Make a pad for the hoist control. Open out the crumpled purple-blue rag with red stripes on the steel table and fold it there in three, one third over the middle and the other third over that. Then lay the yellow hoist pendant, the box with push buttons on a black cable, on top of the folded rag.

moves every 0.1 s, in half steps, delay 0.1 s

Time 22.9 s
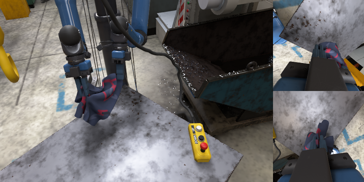C542 R441644406509593464401511503011e418638488 L474652439494593465484464408004e496645521

hold
hold
R500500500
hold
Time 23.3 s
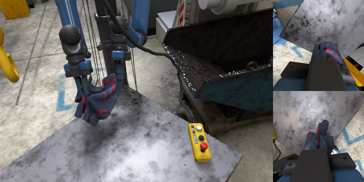C542 R441644406509593463401511503011e418639488 L474652439494593465484464408004e496645521

hold
hold
hold
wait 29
R500498502501506492500 L498490498496502501500
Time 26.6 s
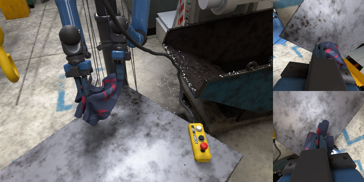C542 R441644406509593463401511503011e418639488 L474652439494593465484464408004e496645521

R499496506503512484500 L497476495493504505500
R496494511505522474500 L495458493488510508500
R495492513507532465500 L492444490484514509500
R493492515510536459500 L492436488484516509500
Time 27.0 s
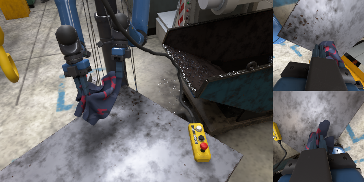C542 R441643408518592464404525516011e415640489 L474645437488590459481457412004e497645519

R493492517512536455500 L492432486484516509500
R493490517515536454500 L491430484482516509500
R495490515516536456500 L490430486480516509500
R497490518520534457500 L492432486482516507500
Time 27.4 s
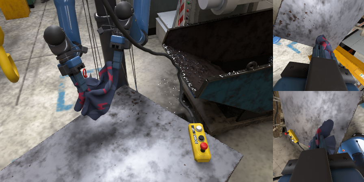C542 R439641411537586465425550544011e409643492 L472630434476583450474445421004e497642514

R498488520524532456500 L492436488484516507500
R502486523528530456500 L494442489486516508500
R506486523532528457500 L494446487487516506500
R508486524536526458500 L494448487485516505500
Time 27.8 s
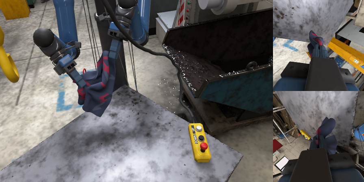C542 R439638416556577469457559569011e404645495 L470617432465576445468435431004e499637508

R508486524538524458500 L496448489485514505500
R507486526540522461500 L496448489485514505500
R505484525542522461500 L494448489484514507500
R506484523541520463500 L494450491483512505500
